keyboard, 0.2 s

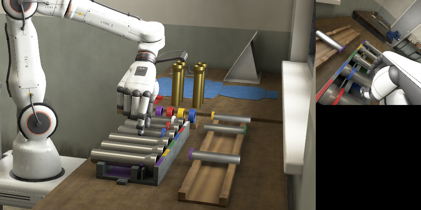R -23 428 1542, 0 100 2, -23 2 -97, 29, tips 21 31 177, 22 102 178, 9 61 105, -14 57 93, -30 56 84. Camera 495, 1 23 97, 100 -5 0

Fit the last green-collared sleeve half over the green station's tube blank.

> r4 x1
